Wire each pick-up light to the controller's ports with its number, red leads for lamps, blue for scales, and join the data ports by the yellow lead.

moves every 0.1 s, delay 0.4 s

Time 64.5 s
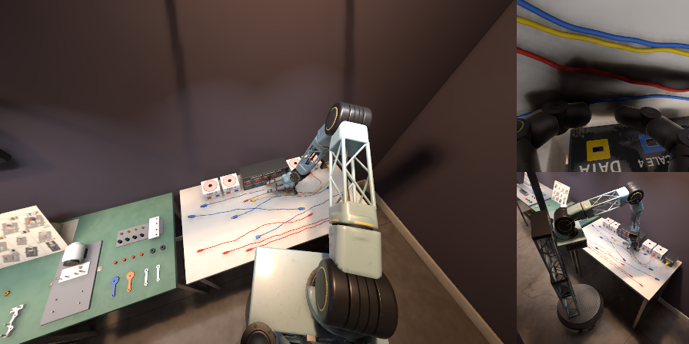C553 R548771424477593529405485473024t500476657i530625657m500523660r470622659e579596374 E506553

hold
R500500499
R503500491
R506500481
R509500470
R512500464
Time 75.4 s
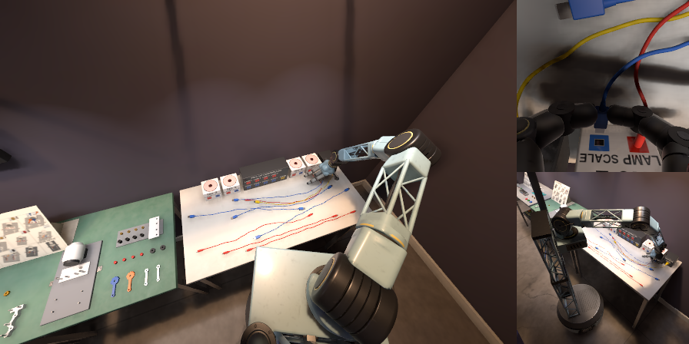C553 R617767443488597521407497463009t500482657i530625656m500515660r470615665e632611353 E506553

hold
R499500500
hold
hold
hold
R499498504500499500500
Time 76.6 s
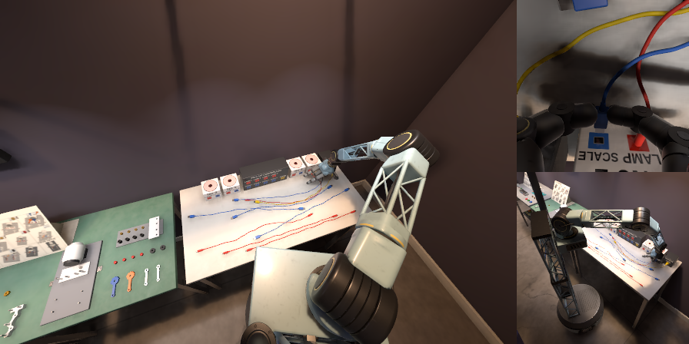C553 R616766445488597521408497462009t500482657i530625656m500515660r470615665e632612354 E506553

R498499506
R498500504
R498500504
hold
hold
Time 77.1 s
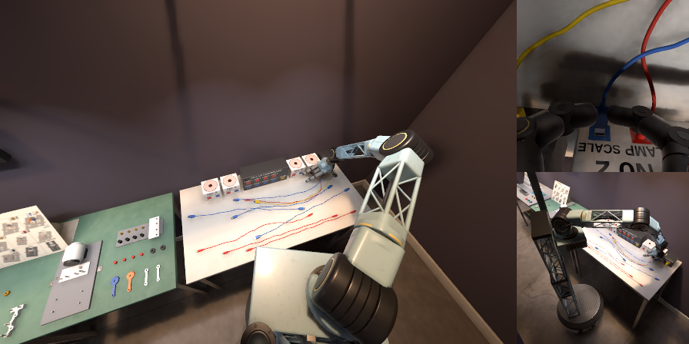C553 R615766449489597521408498461009t500482657i530625656m500515660r470615665e630613356 E506553

hold
R498500504500498500500
R496500506500496500500
R495501508500496500500
R494500509
R494500510
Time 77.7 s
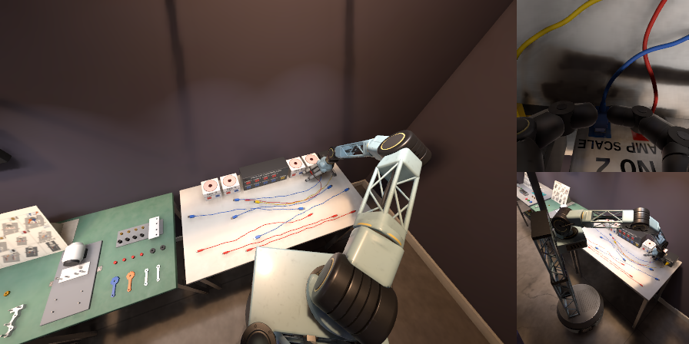C553 R614766450489597521408498461009t500482657i530625656m500515660r470615665e629614356 E506553

R493500511
R494500511
R493500511r500506495
hold
R493500510501500500500r500506495
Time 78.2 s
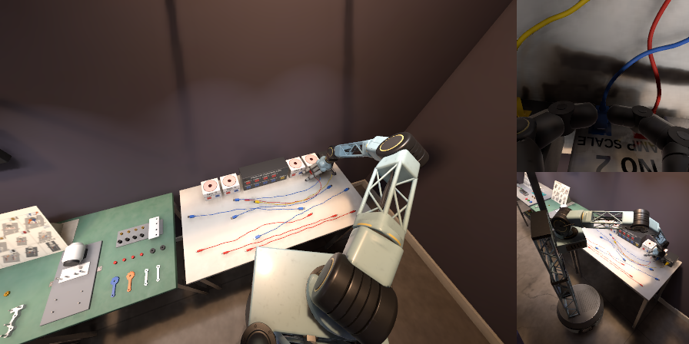C553 R613766452488597520409498458010t500482657i530625656m500515660r470615665e629616357 E506553

R495499506r500506495
R496499503r500506495
R498500500r500506495
R499500499
R499500499r500505495
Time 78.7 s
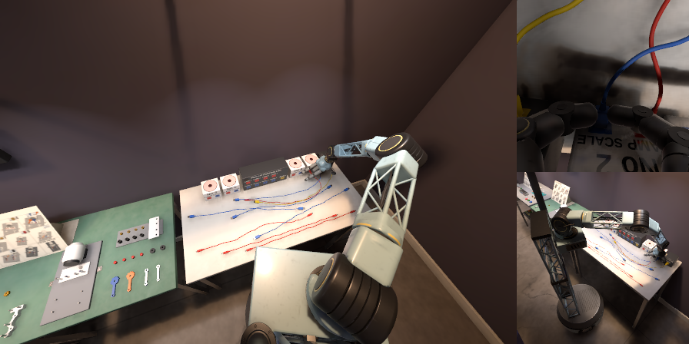C553 R613766453488597521410498457010t500482657i530625656m500515660r470617664e629616357 E506553

hold
R499500499
Rr500505496
hold
Rt500509495m500484491r500502498
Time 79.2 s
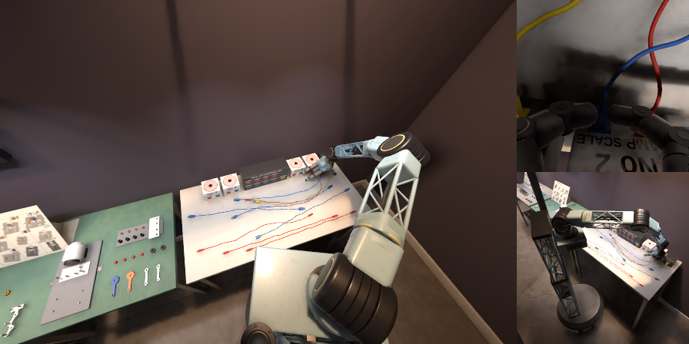C553 R614766452488597522409498458010t500482657i530625656m500514660r470623658e630615356 E506553

Rt500499500m500499500r500496503
R499500499500500501500m500500501
R499500500501500501500t500499500m500501500r500495504
Rr500497503
Rt500499500m500501499
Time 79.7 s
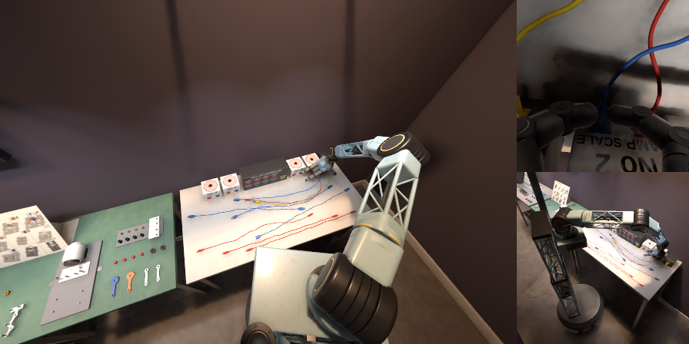C553 R614766451488597521409498458010t500481657i530625656m500515660r470626656e630615356 E506553

R500500500501500500500t500495500m500505499
R500499500t500490501m500510499r500503498
R499493496501499501500t500487501m500512500r500504497
R497484490500497501500t500493500m500508500
R488478482500494500500
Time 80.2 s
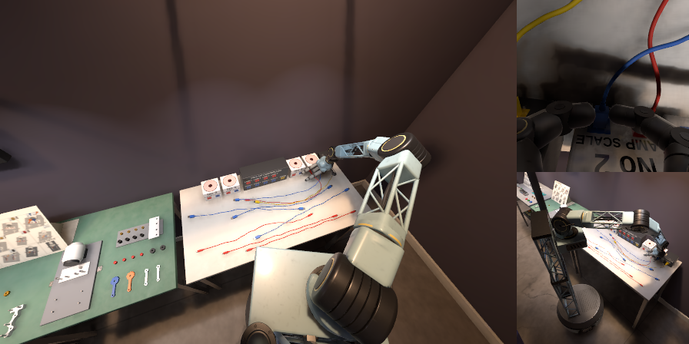C553 R613766452487597523409498458016t500479657i530625656m500518660r470620661e631615355 E506553

R472478473500489500500m500501500r500501499
R455482468499484500500
R444488466499482500500t500501501
R440493466499482500500
R438496466498481501500
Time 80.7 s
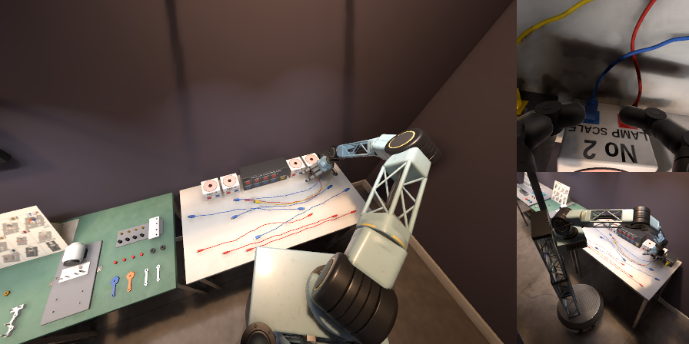C553 R608759445485596523413498450036t500469657i530625656m500528660r470623658e632606353 E506553

R437497467498481501500
R438498468498481501500
R437499469499482500500
R437500469499482500500
R436500469499481500500
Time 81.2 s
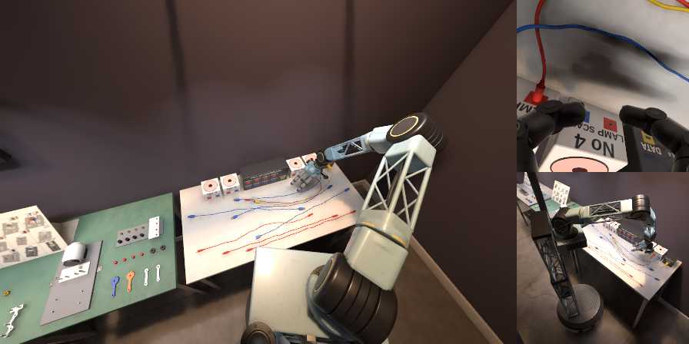C553 R576754426478596515435497424035t500470658i530625656m500528660r470623658e624594355 E506553

R437502468498481500500
R437502469499482500500
R437503470499482500500
R437504469499482500500
R437506469499481500500
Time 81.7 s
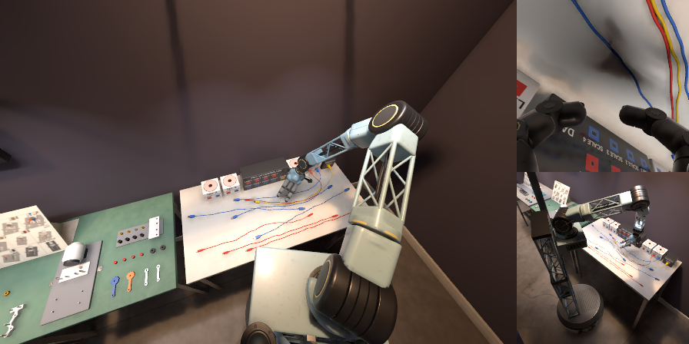C553 R547755412476597507460497408035t500470658i530625656m500528660r470623658e608589363 E506553

R440510470499482500500
R443515472499483500500
R455520477499486500500
R472524486499490500500
R488520494500495500500
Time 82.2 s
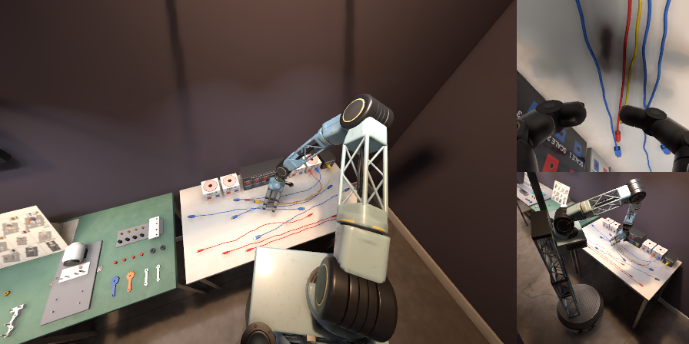C553 R516757396475597498491496400035t500470658i530625656m500528660r470623658e585589371 E506553

R496511498
hold
hold
hold
hold
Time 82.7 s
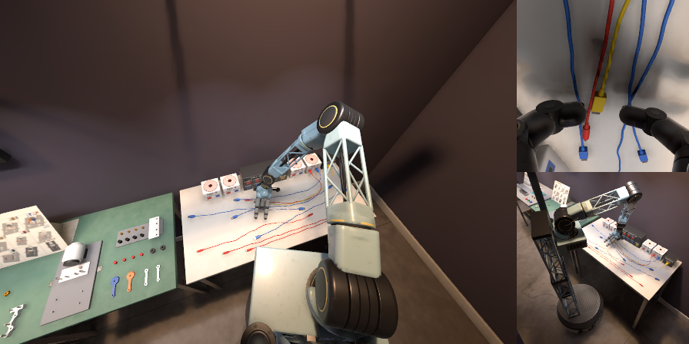C553 R503767389476597494506495400035t500470658i530625656m500528660r470623658e573598375 E506553

hold
Rt500503500m500497501
R500502500500499500500t500505500m500495501
R500504500m500495500
R499505500t500501500m500499500
R499504500501499500500t500502498i500498502m500494497r500500499
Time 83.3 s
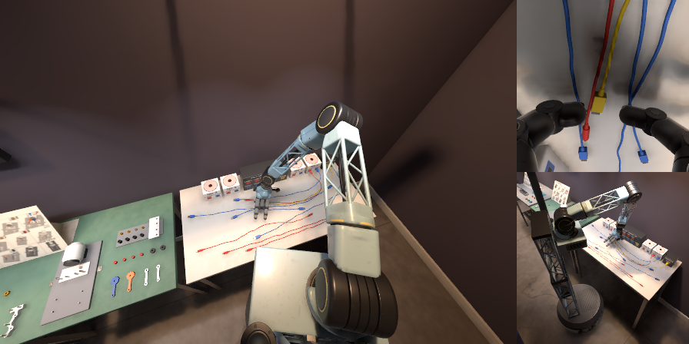C553 R503766389476597494506495400035t500470658i530625656m500528660r470623658e573597376 E506553

R499504500t500499500i500499500m500498500r500501498
R499504500t500499500m500499500
R500505500t500503499i500499501m500494498r500502498
R500504500t500501500i500503497m500501500r500505495
R500504500t500502500i500504497r500503497
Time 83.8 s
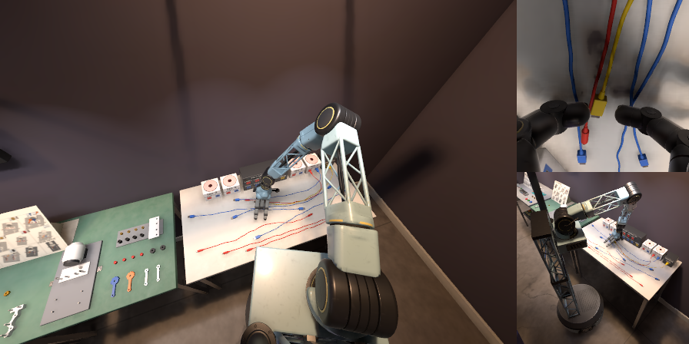C553 R503769389476597494508496400024t500474657i530624658m500521659r470620661e572599376 E506553

R500504500i500504496r500503497
R501505500
R501504500i500502498r500503497
R500502500
hold
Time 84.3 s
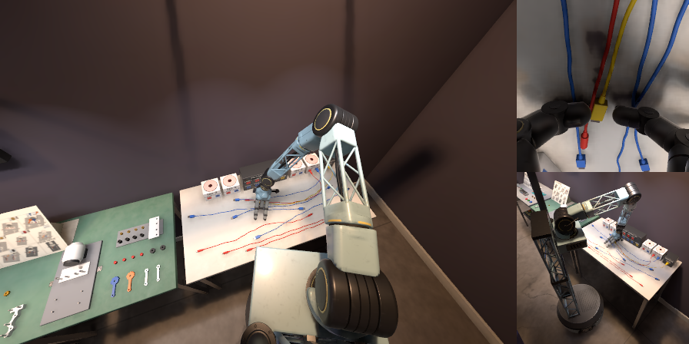C553 R503771389476597494508496400023t500475658i530623659m500522659r470618663e571601377 E506553

hold
Rr500506495
Rt500502500m500499500r500509492
R501500499t500505500m500496500
R502500499
Rt500504500m500496500
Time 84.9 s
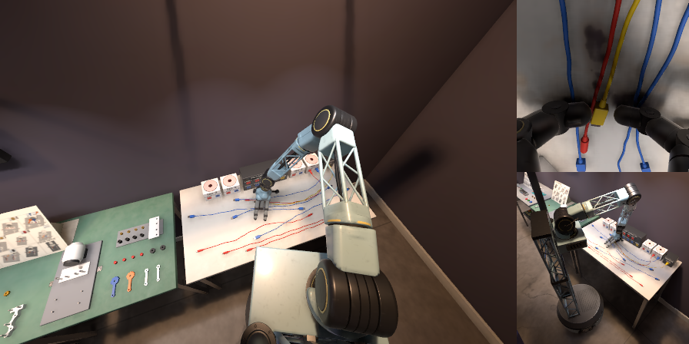C553 R503772389476597494508496400024t500476658i530625657m500522660r470616665e570602377 E506553

Rt500503500m500496500
Rt500503500m500501500
Rt500504500m500501500
Rt500505499
hold
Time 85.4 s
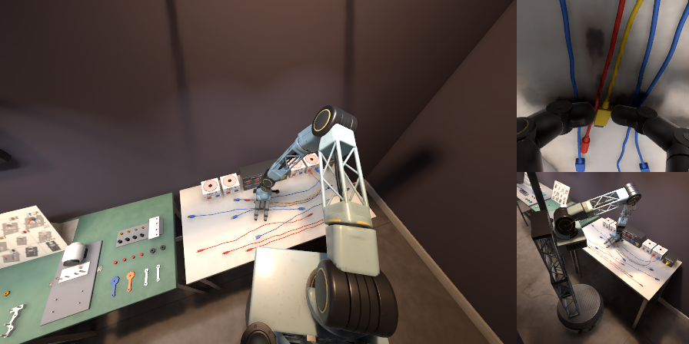C553 R503772389476597494508496400016t500480658i530625657m500519660r470619662e571602377 E506553

Rt500505499
hold
Rm500499500
Rt500503497i500498502m500492497r500504496
Rt500509493i500493506m500482491r500501499
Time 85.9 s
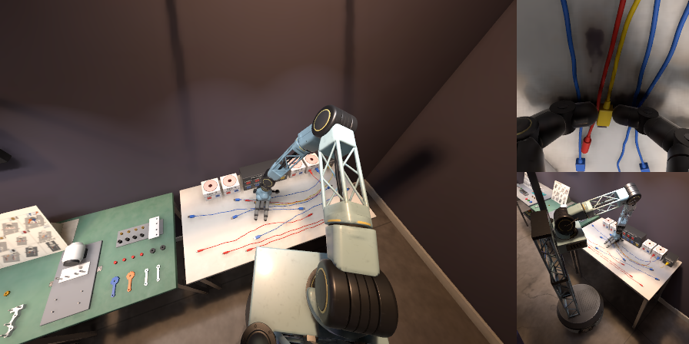C553 R503772389476597494508496400014t500483658i530625657m500521660r470619662e571601377 E506553

Rt500515489i500493506m500473484r500498502
Rt500518488i500492506m500473483r500495504
Ri500492506r500494504
Ri500492506m500473483r500494505
Ri500492506r500494504
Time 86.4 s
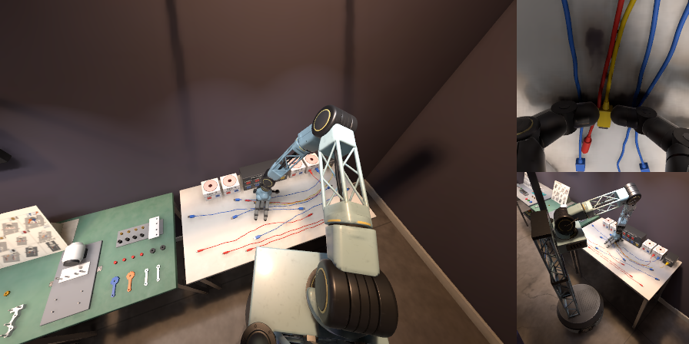C553 R503772389476597494508496400010t500485657i530620661m500517659r470617664e570602377 E506553

Rr500493505
Ri500492505r500494504
Ri500492505m500473483r500496502
Rt500517489i500492505r500501499
Ri500492505r500499500
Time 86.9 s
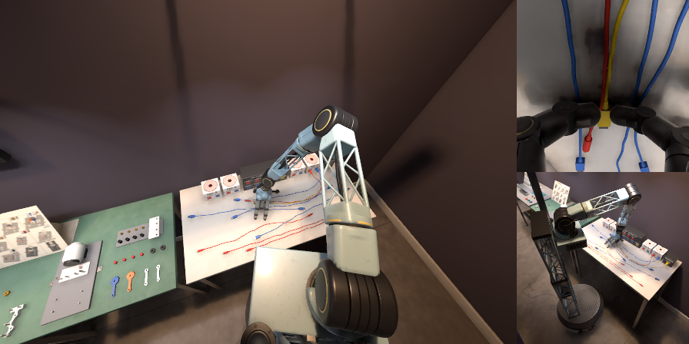C553 R503772389476597494508495400009t500485657i530616664m500518659r470607671e571602377 E506553

R500502501r500497502
Ri500492505
R500501501i500492505m500472482r500496502
R500496499r500499500
R499493497i500492505
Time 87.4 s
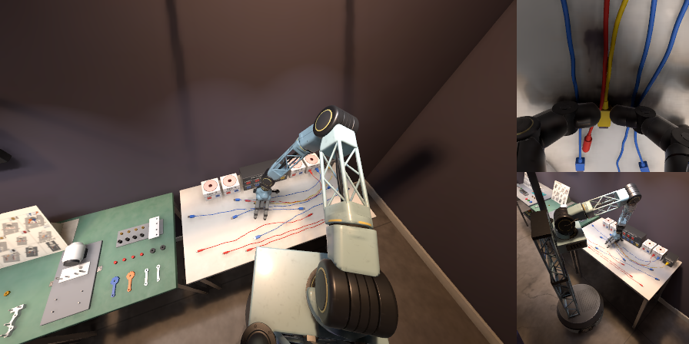C553 R503771389477597493508495400009t500485657i530614665m500518659r470603673e572602377 E506553

R499493492t500517489i500492505r500498501
R498496489t500518489i500492505m500472482r500497501
R498503490t500518488i500492504
R499508494i500491504r500497501
R500507498t500519487m500472482r500496501
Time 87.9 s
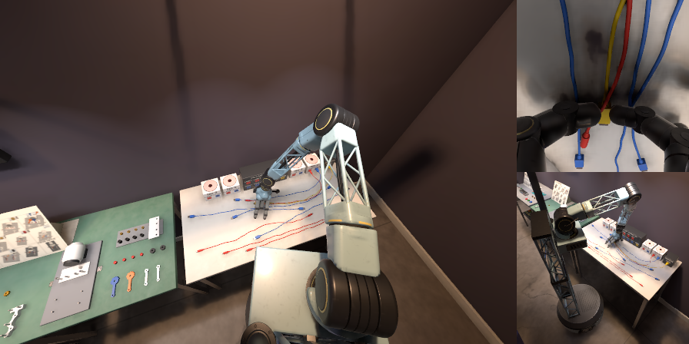C553 R503769387476597494508496400008t500486658i530606670m500517660r470601674e570599376 E506553

hold
R500506500
hold
hold
R500505500i500497502
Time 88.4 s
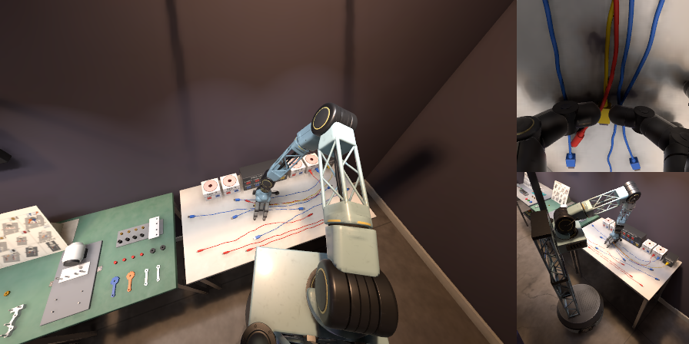C553 R502770384477597492508493401008t500485659i530600673m500516660r470594676e570600376 E506553

R500502500t500517488i500499501m500475484r500504499
R500500500t500506494i500511494m500486492r500516492
Rt500495499i500516491m500500499r500527484
Rt500492500i500516490m500504500r500521487
R499500501t500492500i500514489m500506501r500515489
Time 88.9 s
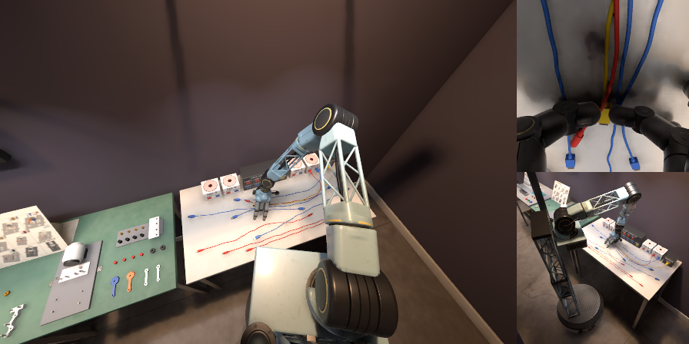C553 R503770384477597492508493401008t500485659i530600673m500516660r470595676e571600376 E506553

Rt500494500i500511491r500507494
R500502501t500498500m500502501
R500506500t500500499i500504497
R500508500
R500508500
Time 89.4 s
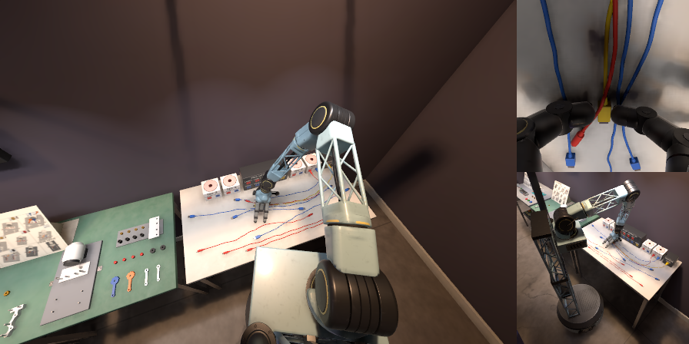C553 R502770384476597494508496400020t500477658i530621660m500520660r470622659e566597376 E506553

hold
hold
hold
Rm500501502
R500502500500499500500
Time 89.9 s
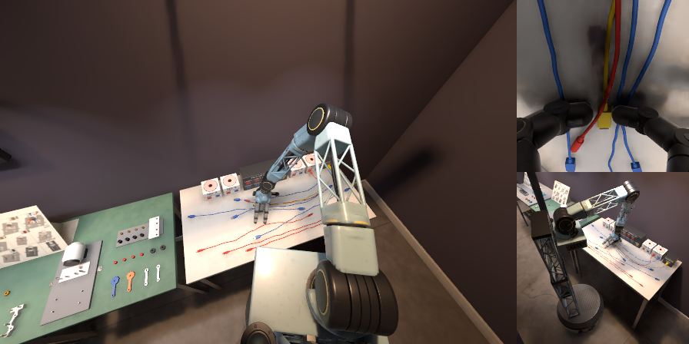C553 R502772385476597494508496400019t500477657i530625657m500520659r470624657e565599377 E506553

R500502500500493500500t500500501m500502503
R499503500500487500500
R499502500500484500500
R499503500500485500500m500502503
R500503500500490500500
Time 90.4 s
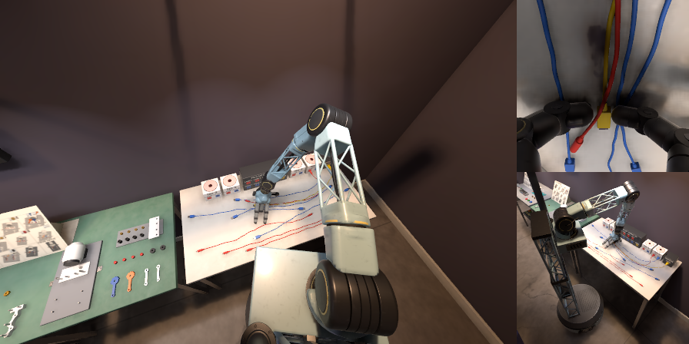C553 R502772385477597493511496401019t500477657i530625657m500520659r470625657e567600377 E506553

hold
Rm500503503
hold
Rt500499501
R497498501t500498501m500504504
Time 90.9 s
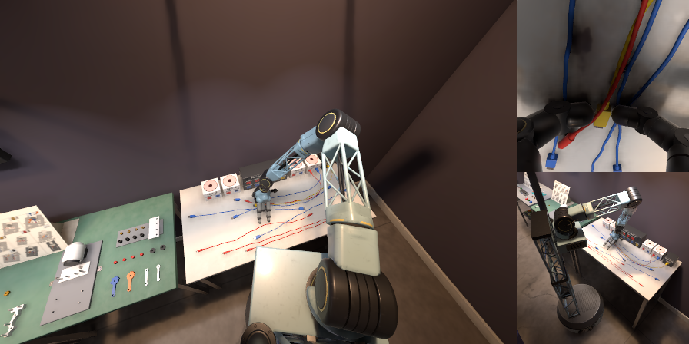C553 R502772385478597489530496405019t500478658i530625657m500520659r470625657e576606377 E506553

R492488503m500505504
R485483504500506500500t500498500
R482485505501515499500t500500499m500501499
R480491505501523498500m500498497
R480495506501525497500
R480497507501526497500
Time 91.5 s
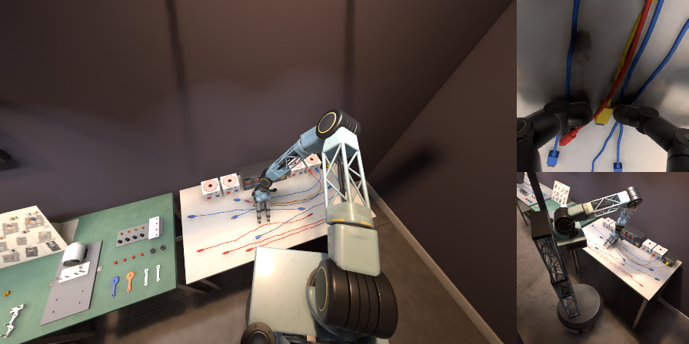C553 R499769385478597489528496404025t500476658i530625657m500524663r470625657e574603376 E506553

R481498507501525497500
R481499506501523497500m500499500
R485501505501518498500
R489502504501512499500
R496502502501506499500
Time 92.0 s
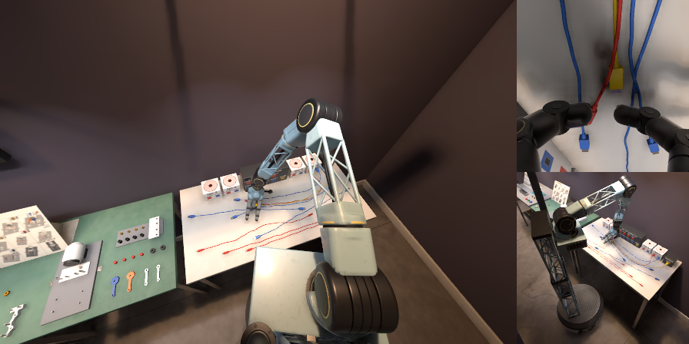C553 R490766388480598498490496401023t500476657i530625657m500522660r470625657e545591374 E506553

hold
hold
hold
hold
R500501500
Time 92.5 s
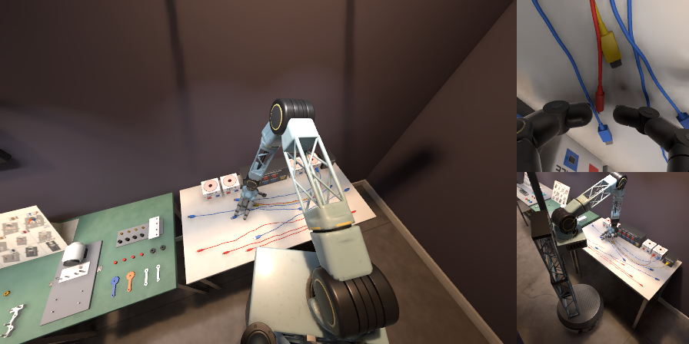C553 R485767390483598504467498406022t500476657i530625657m500521660r470625657e528588370 E506553

R501502500499499500500t500502499i500498502m500496498r500499501
R501503500t500501501i500500501m500499500r500500499
R503504501500498500500t500501500m500497499r500499500
R501504500500498500500m500501501r500501498
R501505500r500503497
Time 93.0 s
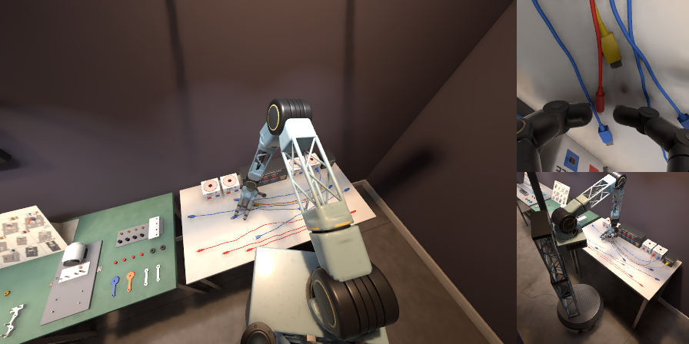C553 R485767390483598504467498406022t500476657i530625657m500521660r470625657e529589371 E506553

R501507500i500501499r500503497
R501509500
R500508500r500503497
R500505500i500502498r500506495
R500501497r500507494
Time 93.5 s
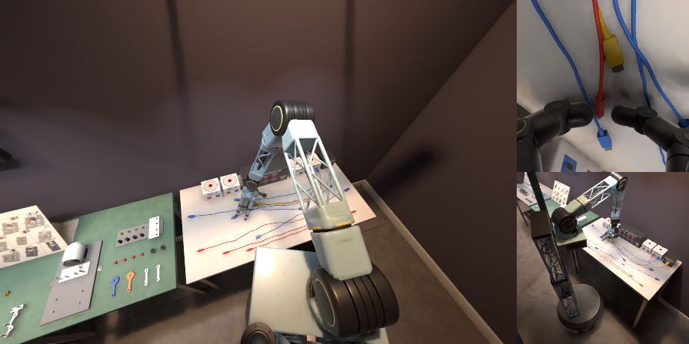C553 R486769390483598503469497405019t500478657i530623658m500520660r470620661e531591372 E506553

R499500494r500506494
R497500492
R496500492
R497500492t500500501r500503497
R498500492
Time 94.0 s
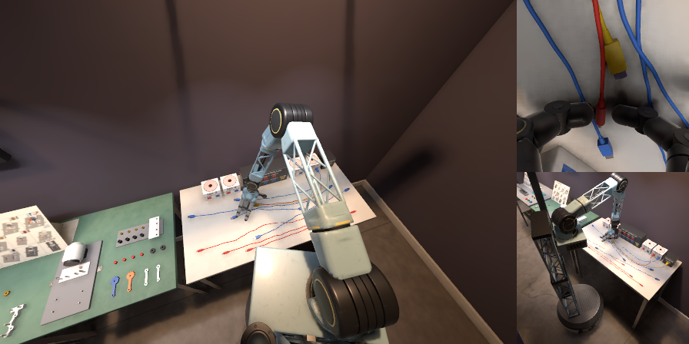C553 R485772389483598502469497405019t500478657i530623659m500520660r470623659e529593372 E506553

R498502494r500503497
R499503497
hold
Rr500503497
Rr500503497
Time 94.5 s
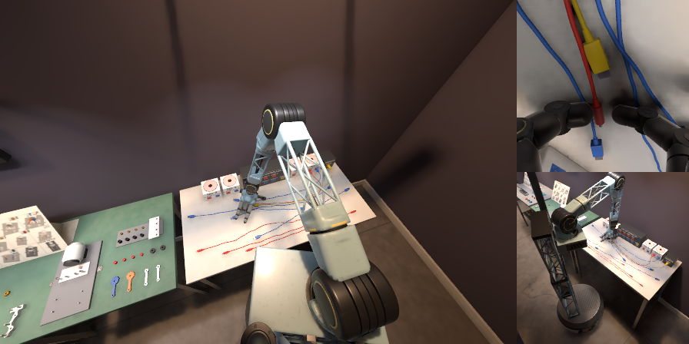C553 R484772386483598503469497405019t500477658i530623659m500520660r470621661e522592370 E506553

Rr500503497
Rr500507494
Rr500508493
Rr500507494
R500503499t500503500i500502498m500496500r500503497
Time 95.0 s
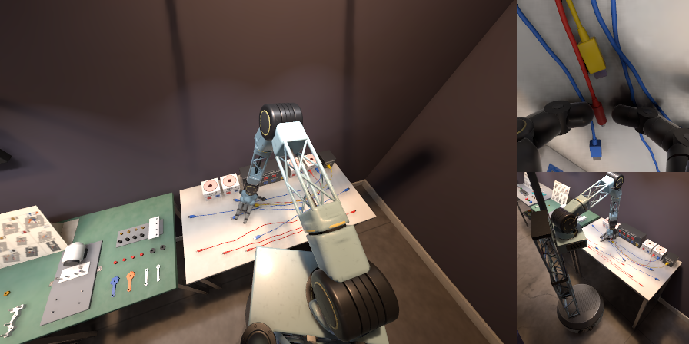C553 R484772386483598503469497405019t500478658i530623659m500520660r470618663e522592370 E506553

Rt500505500m500495500
R500504499t500500501m500495500
Rt500498501m500495500
Rm500495500
R500504499t500498501m500495500
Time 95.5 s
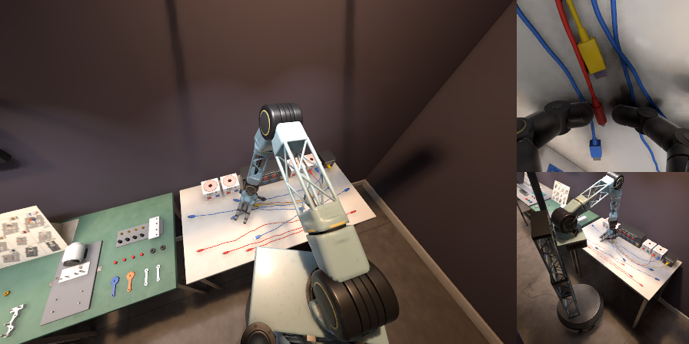C553 R484772386483598503469498405017t500478657i530623659m500518660r470624657e521592370 E506553

Rm500495500
Rm500499500
Rt500502501i500501499m500496498r500498502
Rt500504500i500498501m500494496r500493506
Rt500503500i500496503m500495497
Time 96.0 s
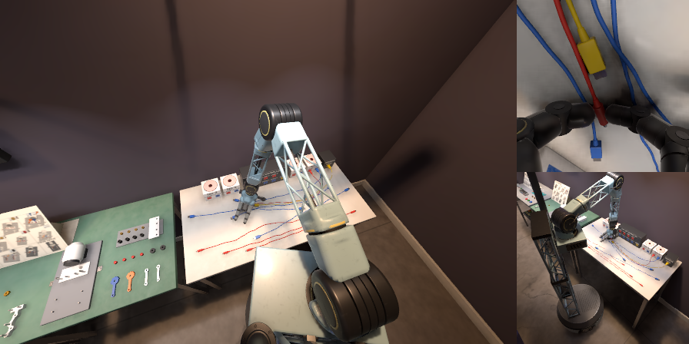C553 R484773386483598503469497405009t500479656i530622659m500511661r470625657e521592370 E506553

Rt500503500i500496503m500495497r500492506
Rt500504500i500496504r500492506
Ri500495504m500494497r500492506
Rt500505499i500494504m500493496r500492505
Rt500505499i500493506m500492496r500493505
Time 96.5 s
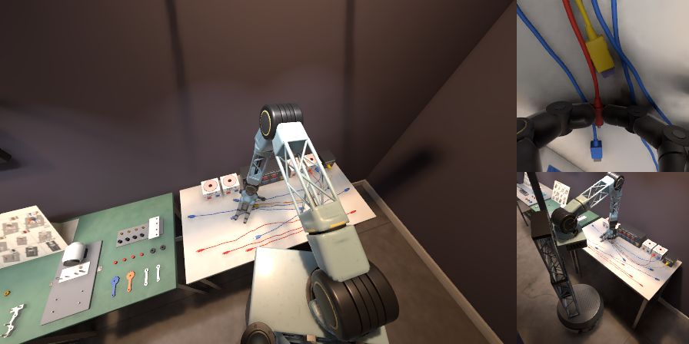C553 R484773386483599502469497405005t500480656i530620661m500509659r470619662e523592370 E506553

Rt500506499i500492506m500491496r500493504
Rt500506498m500490495r500493504
Rt500507498
Ri500492506m500489494r500493504
hold
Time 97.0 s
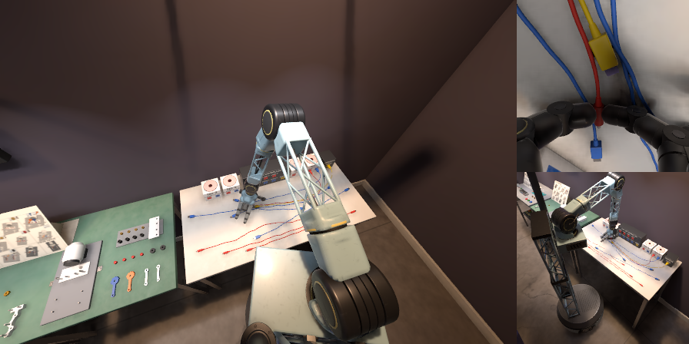C553 R484773386483599502469497405005t500481656i530619662m500509660r470608670e524592371 E506553

Rr500493504
hold
hold
R501504498
R502504496i500492506r500495502
